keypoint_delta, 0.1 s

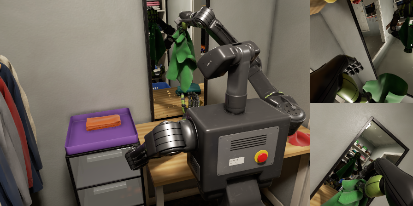R 118 138 1201, -21 71 67, -21 -71 68, 0, tips 16 44 123, 21 58 126, 4 55 125, -13 51 122, -27 52 109. L 143 483 1202, -11 -92 38, -60 -25 -76, 60, tips 15 -9 124, 21 -84 125, 4 -84 125, -12 -85 122, -27 -87 109. Base. Camera 1580, -2 40 92, 100 6 0

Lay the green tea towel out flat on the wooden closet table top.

R500500500t500511496i500490497m500496498r500501500l500500500 L497483508t500500500i500500500m500501500r500500500 B500500500
